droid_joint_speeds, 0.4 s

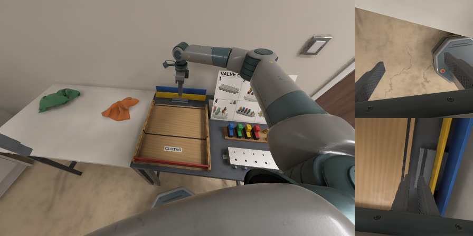R joints 86 31 -92 77 -92 86 -21, 711 -207 102, -1 0 -100, 92 -38 -1, 16. L joints -6 103 16 127 105 -90 40, 396 467 263, 0 0 -100, 0 -100 0, 128. Torso joints 731. Base. Head -16 52. Camera 127 -19 621, 59 -17 -79, -27 -96 0

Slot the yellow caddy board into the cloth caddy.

[0.01, -0.13, 0.02, -0.44, 0.02, 0.01, -0.31, 0.88, 0.00, 0.00, 0.00, 0.00, 0.00, 0.00, 0.00, 0.00, 0.000, 0.000, 0.000, 0.000, 0.00, 0.00]
